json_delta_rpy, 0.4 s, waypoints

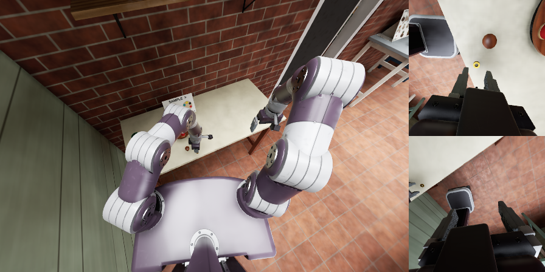R 385 -341 1131, 0 0 -100, 0 -100 0, 94. L 431 3 870, 1 1 -100, 99 -14 1, 38. Base. Camera 10 -8 1741, 51 -5 -86, -10 -100 0

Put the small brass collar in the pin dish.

{"right": {"position": {"x": 0.3, "y": 0.2, "z": -0.1}, "rotation": {"roll": -0.1, "pitch": 0.1, "yaw": 0.0}}, "left": {"position": {"x": -0.2, "y": -1.2, "z": -55.0}}, "base": {"forward": 0.0, "left": 0.1, "turn_left": 0.0}}
